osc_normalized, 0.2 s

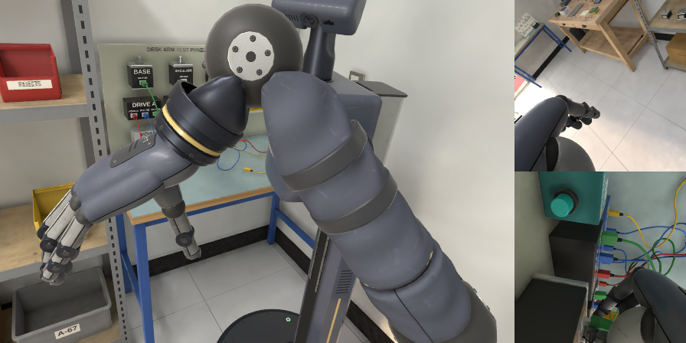R 191 -765 329, 98 -15 -11, -9 13 -99, 2, tips 15 35 125, 16 59 126, 7 46 62, -10 43 56, -22 42 51. L 389 470 431, 0 0 -100, -100 0 0, 96, tips 15 12 123, 21 -106 124, 4 -106 125, -13 -107 122, -28 -104 102. Base. Camera 331 745 666, -19 -87 -46, -98 17 9

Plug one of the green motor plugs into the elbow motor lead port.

[0.000, 0.000, 0.000, 0.000, 0.000, 0.000, 1.00, 0.000, 0.000, 0.000, 0.000, 0.000, 0.000, 0.000, 0.000, 0.000, 0.000, 0.000, 0.000, 0.000, 0.000, 0.000, 0.000, 0.000, 0.000, 0.000, 0.000, 0.000, -1.00, 0.000, 0.000, 0.000, 0.000, 0.000, 0.000, 0.000, 0.000, 0.000, 0.000, 0.000, 0.000, 0.000, 0.000, 0.000, 0.000, 0.000, 0.000]
